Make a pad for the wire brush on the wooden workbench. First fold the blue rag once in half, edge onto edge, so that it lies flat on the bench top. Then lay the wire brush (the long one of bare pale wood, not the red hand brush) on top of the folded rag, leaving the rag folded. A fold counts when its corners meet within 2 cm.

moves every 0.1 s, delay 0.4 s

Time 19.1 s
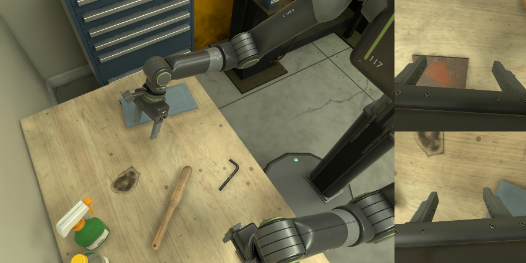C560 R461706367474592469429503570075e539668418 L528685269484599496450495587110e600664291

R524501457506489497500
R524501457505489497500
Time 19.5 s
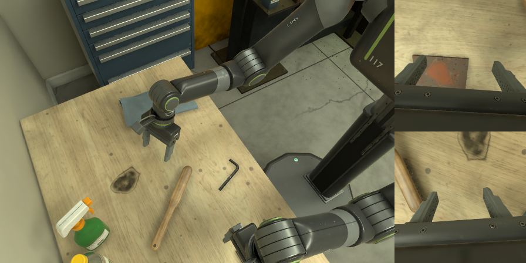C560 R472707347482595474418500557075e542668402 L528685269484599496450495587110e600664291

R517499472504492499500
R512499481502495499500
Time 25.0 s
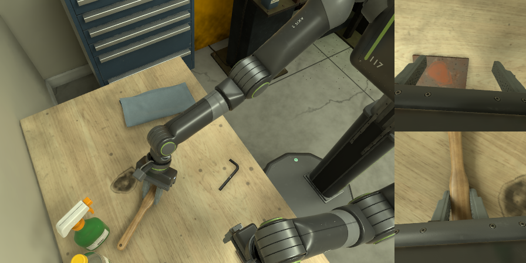C560 R467721317479587455410501544029e539655382 L528685269484599496450495587110e600664291

R523486541500502500500
R519492547500505500500
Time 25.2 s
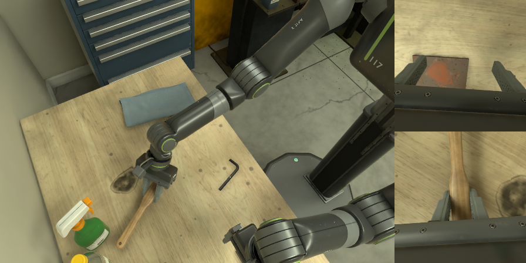C560 R468716318478587455410500544029e540658384 L528685268484599496450495587110e600664291

R509497552500510500500
R500500554500513500500
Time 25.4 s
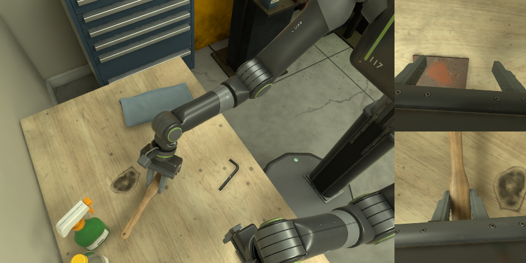C560 R472711324478587455410500544029e544665390 L528685268484599496450495587110e600664291

R495502555500515500500
R494502555500516500500
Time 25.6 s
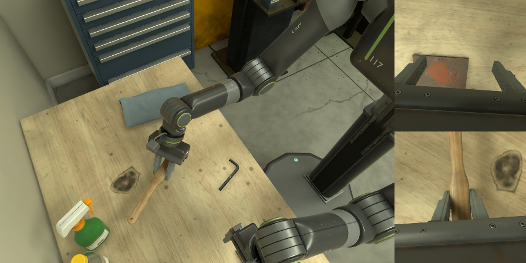C560 R477708334477587456411500546029e548672398 L528685269484599496450495587110e600664291

R494501555500516500500
R495501555500516500500
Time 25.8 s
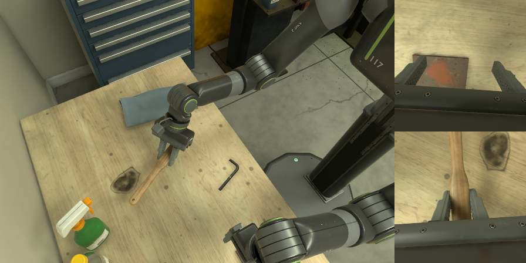C560 R478708346473587458416500554029e552677407 L528685269484599496450495587110e600664291

R495501555500516500500
R494501555500516500500
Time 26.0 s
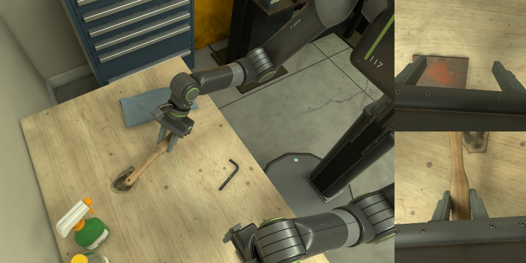C560 R476709358468587462423500563029e553679416 L528685269484599496450495587110e600664291

R494501555500516500500
R495502552500516500500
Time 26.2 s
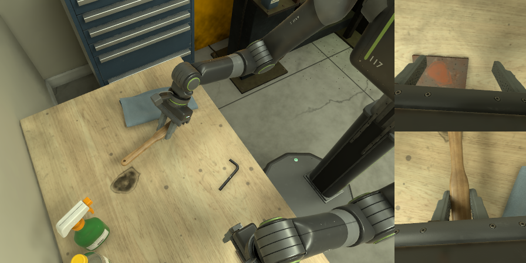C560 R474709370464587466431500572029e554679425 L528685269484599496450495587110e600664291

R496501546501514500500
R498500537501511500500
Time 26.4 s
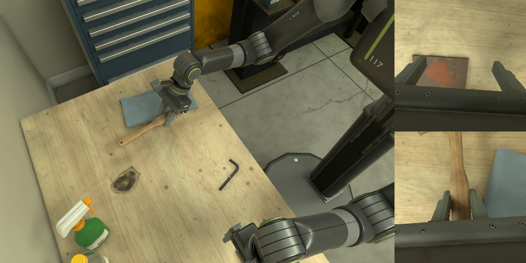C560 R472710382460587470441500581029e555678435 L528685269484599496450495587110e600664291

R499499525500507500500
R500499514500504501500
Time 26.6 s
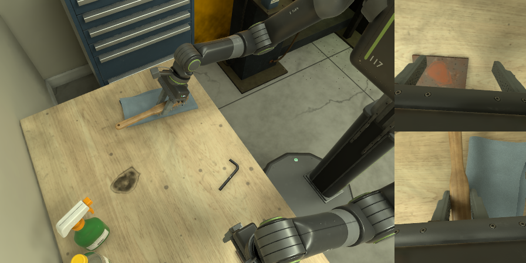C560 R471710395457587475451500587029e556676444 L528685269484599496450495587110e600664291

R501499506
hold
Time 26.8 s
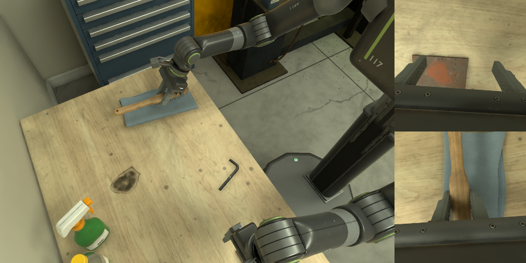C560 R469711404454587480460500592029e557674451 L528685269484599496450495587110e600664291

R501498500500500500500
hold
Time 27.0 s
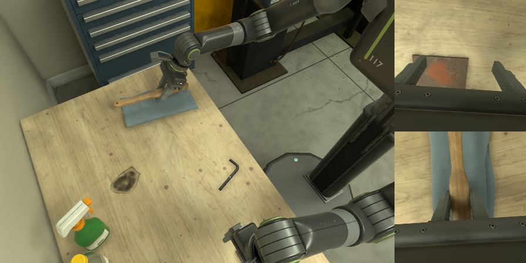C560 R469711409453587482464500593029e558673455 L528685269484599496450495587110e600664291

hold
hold
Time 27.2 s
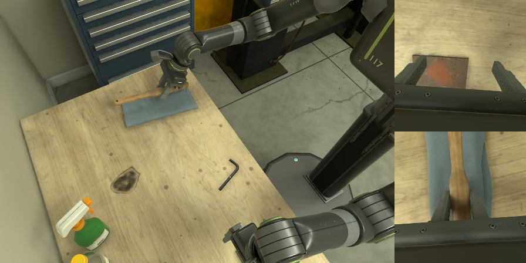C560 R469711410453587483465500594029e558672456 L528685269484599496450495587110e600664291

hold
R501499498
hold
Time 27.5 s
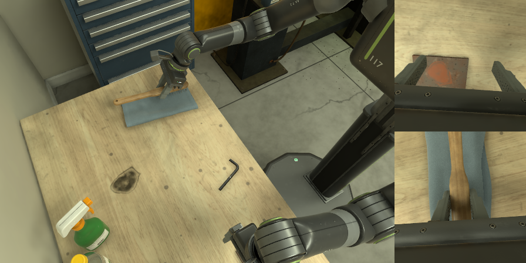C560 R468711410453587483465500594029e558672456 L528685269484599496450495587110e600664291

R501499498
hold
hold
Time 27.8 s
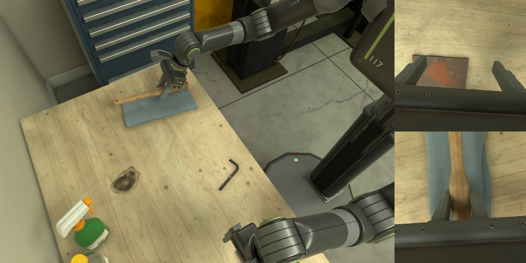C560 R468711410453587483465500594029e558672456 L528685269484599496450495587110e600664291

hold
R502504500
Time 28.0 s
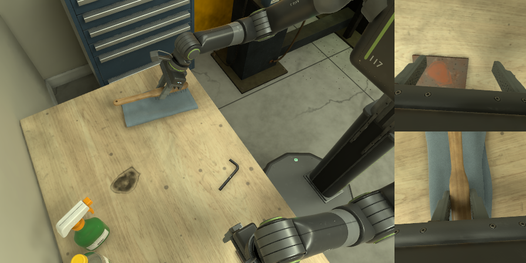C560 R468711410453587483465500594029e558672456 L528685269484599496450495587110e600664291

R501510500
R501512500
R501511500
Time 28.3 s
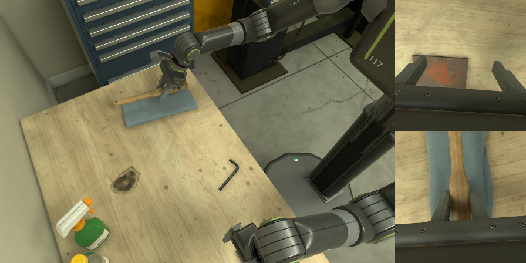C560 R468711409453587483465500594029e558672455 L528685269484599496450495587110e600664291

R501509500
R502506500500500500526
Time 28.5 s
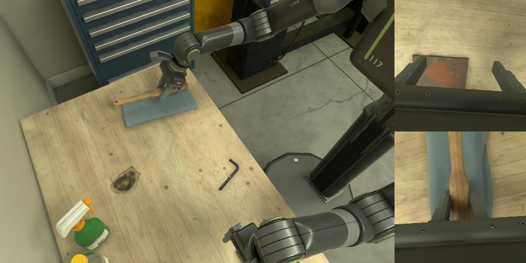C560 R468712410453587483465500594029e558673455 L528685269484599496450495587110e600664291

R502502500
hold
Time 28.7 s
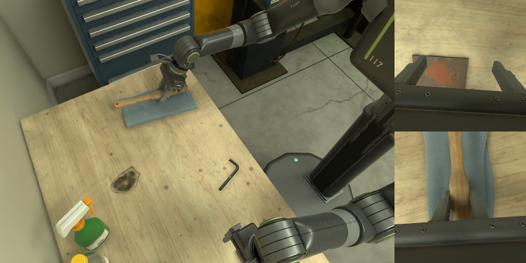C560 R468715410453587483465500594029e558674454 L528685269484599496450495587110e600664291

hold
R501499500
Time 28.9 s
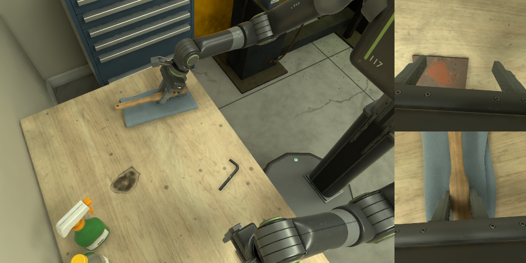C560 R468718410453587483465500594029e559674453 L528685269484599496450495587110e600664291

hold
hold
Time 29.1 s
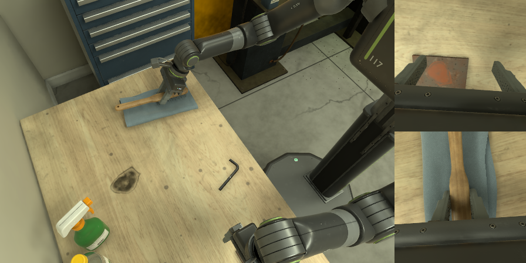C560 R468719410453587483465500594029e559675453 L528685269484599496450495587110e600664291

hold
hold
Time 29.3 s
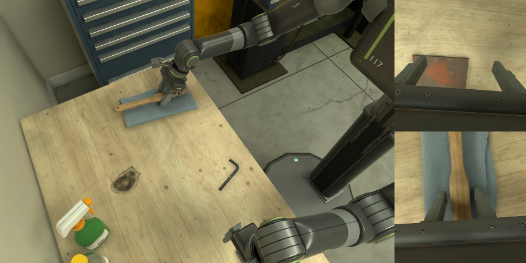C560 R468719410453587483465500594052e559675453 L528685269484599496450495587110e600664291

R502489500
R502479500
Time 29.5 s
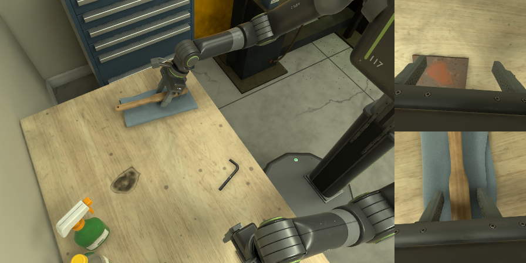C560 R468719410453587483465500594055e559675453 L528685269484599496450495587110e600664291

R502470500
R501465500
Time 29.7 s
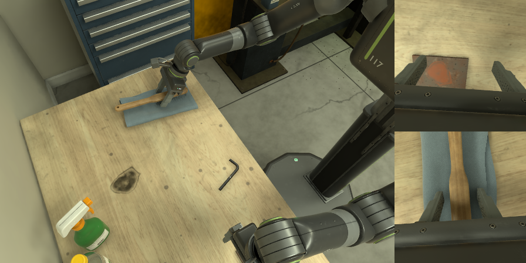C560 R468719410453587483465500594055e559675453 L528685269484599496450495587110e600664291

R501461499
R501460499
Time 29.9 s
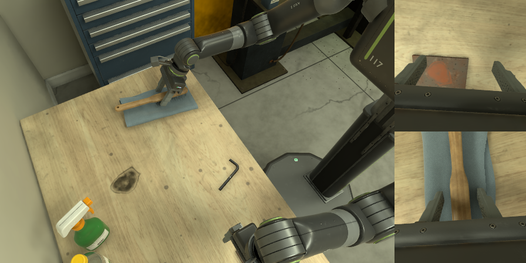C560 R468716410453587483465500594055e559674454 L528685269484599496450495587110e600664291

R501464500
R502471500
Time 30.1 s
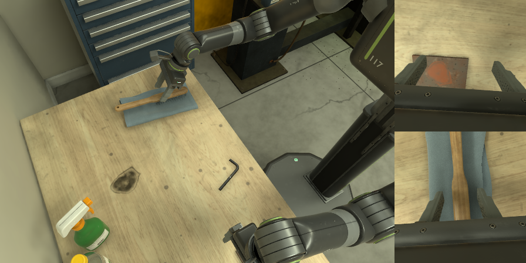C560 R468709410453587483465500594055e557672456 L528685269484599496450495587110e600664291

R501480499
R501487500
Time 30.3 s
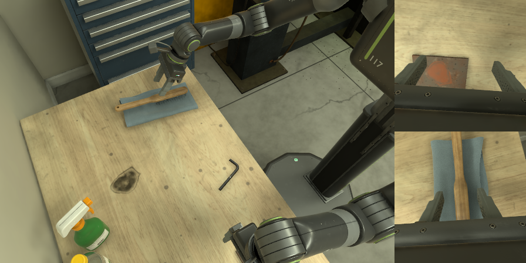C560 R468700410453587483465500594055e555669458 L528685269484599496450495587110e600664291

hold
hold
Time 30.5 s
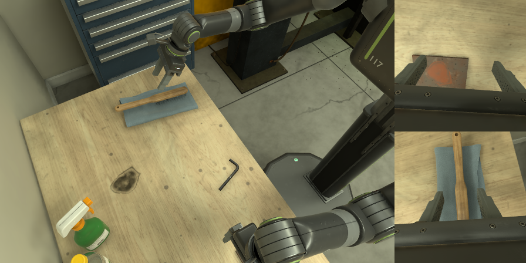C560 R468693410453587483465500594055e552665460 L528685269484599496450495587110e600664291

hold
hold
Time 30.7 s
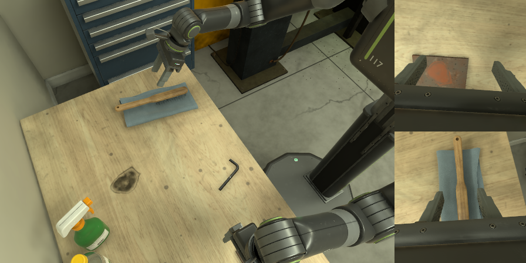C560 R468690410453587483465500594055e550663461 L528685269484599496450495587110e600664291

hold
hold
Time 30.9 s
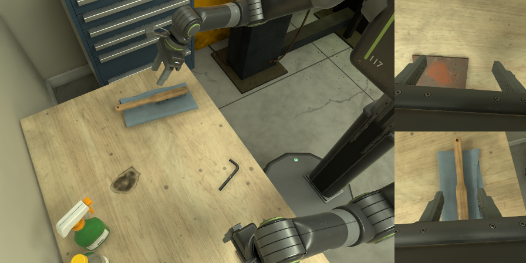C560 R468689410453587483465500594055e550662462 L528685269484599496450495587110e600664291

hold
hold
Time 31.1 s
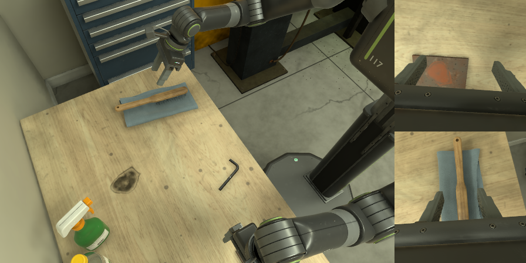C560 R468689410453587483465500594055e550662462 L528685269484599496450495587110e600664291

hold
hold
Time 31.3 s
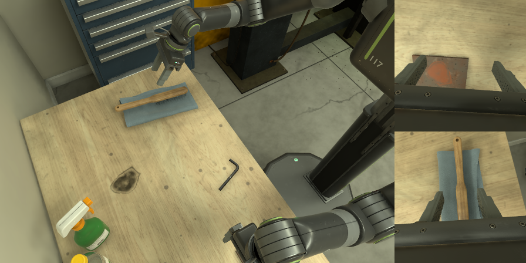C560 R468689410453587483465500594055e550662462 L528685269484599496450495587110e600664291

hold
hold
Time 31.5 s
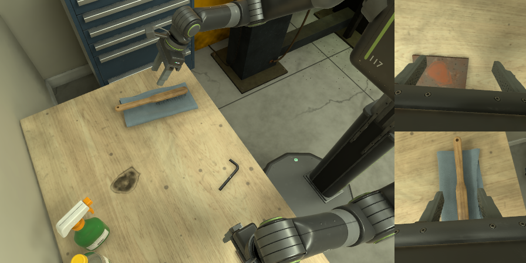C560 R468689410453587483465500594055e550662462 L528685269484599496450495587110e600664291

done
